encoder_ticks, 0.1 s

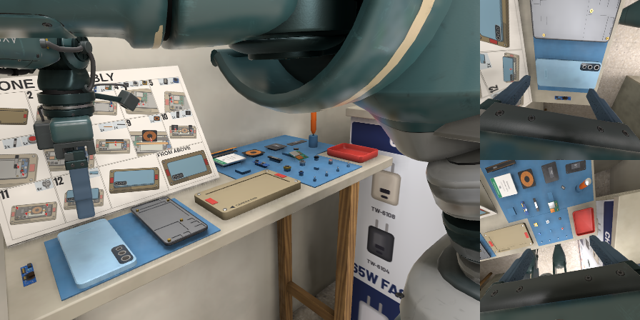R joints 103 55 -81 117 -74 104 -116, 380 -220 239, 0 0 -100, 0 -100 0, 110. L joints 91 75 -95 121 -96 87 -54, 379 334 91, 4 5 -100, -99 17 -3, 110. Torso joints 387. Base. Camera -116 395 271, 77 -56 -31, -60 -80 -6
3225,2675,1129,3377,1210,3236,732,110,3082,2906,965,3424,961,3033,1437,110,387,0,0,2048

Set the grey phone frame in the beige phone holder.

3226,2675,1129,3377,1210,3236,733,110,3071,2908,970,3420,988,3024,1513,110,387,0,0,2048
